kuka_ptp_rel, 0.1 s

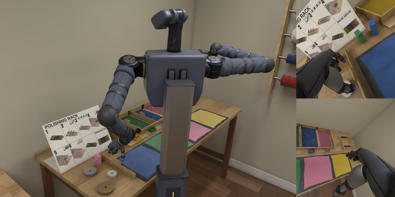R joints 101 88 -89 137 -109 74 -129, 420 -322 497, 0 0 -100, 100 0 0, 96, tips 15 -12 123, 21 106 124, 4 106 125, -13 107 122, -28 104 102. L joints -67 20 -13 119 -55 -48 103, 82 286 93, 0 0 -100, -74 -67 0, 47, tips 15 -4 124, 15 -89 126, 6 -43 74, -10 -40 66, -21 -39 60. Torso joints 942. Base. Camera -1253 326 1009, 91 -14 -38, -14 -99 4

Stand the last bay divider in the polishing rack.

R: PTP_REL {A1 -0.02, A2 0.16, A3 -0.02, A4 -0.03, A5 0.03, A6 -0.11, A7 -0.16}
L: PTP_REL {A1 0.58, A2 -0.43, A3 -0.21, A4 -0.79, A5 -0.35, A6 0.17, A7 0.09}
L: GRIP(41.6)
L: SET_index({index_x 0.0, index_y 1.0, index_z 0.0})
